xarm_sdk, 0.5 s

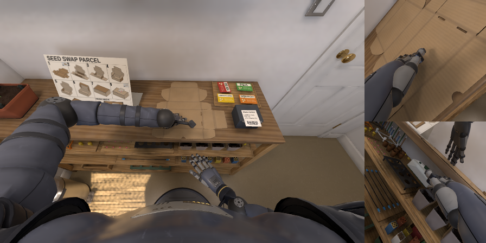R 261 -93 731, 34 23 -91, 76 51 41, 28, tips 55 104 74, 26 141 101, 4 153 102, -18 145 97, -40 120 88. L 463 35 829, -16 3 -99, -97 19 16, 28, tips 55 -104 74, 26 -140 101, 5 -154 101, -18 -145 98, -40 -121 88. Base. Head 0 56. Camera 121 0 1425, 56 0 -83, 0 -100 0
right.set_servo_cartesian([260.9, -92.6, 730.8, 155.8, 0.1, 124.0])
right.set_gripper_position(247)
right.move_thumb(55.5, 104.2, 74.2)
right.move_index(26.0, 140.7, 100.5)
right.move_middle(4.0, 153.3, 102.1)
right.move_ring(-17.7, 144.9, 97.2)
right.move_little(-39.6, 120.4, 88.4)
left.set_servo_cartesian([463.1, 35.5, 828.7, 170.7, -0.2, -101.3])
left.set_gripper_position(247)
left.move_thumb(55.4, -104.2, 74.2)
left.move_index(26.3, -140.3, 100.9)
left.move_middle(4.8, -153.9, 101.1)
left.move_ring(-17.8, -144.6, 97.7)
left.move_little(-39.6, -120.9, 87.9)
base.move(0.0, 0.0, 0.0)
head.move(0.0, 55.9)

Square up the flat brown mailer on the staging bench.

right.set_servo_cartesian([260.8, -92.9, 730.8, 155.8, 0.1, 124.0])
right.move_thumb(55.3, 104.3, 74.1)
right.move_index(26.7, 142.9, 97.3)
right.move_middle(4.8, 152.6, 102.5)
right.move_little(-40.2, 122.8, 85.1)
left.set_servo_cartesian([463.1, 36.1, 824.0, 170.5, -0.2, -101.3])
left.set_gripper_position(242)
left.move_thumb(55.4, -104.3, 74.1)
left.move_index(26.7, -142.9, 97.3)
left.move_middle(3.8, -153.4, 101.6)
left.move_ring(-18.0, -144.3, 98.0)
left.move_little(-40.1, -122.3, 85.7)
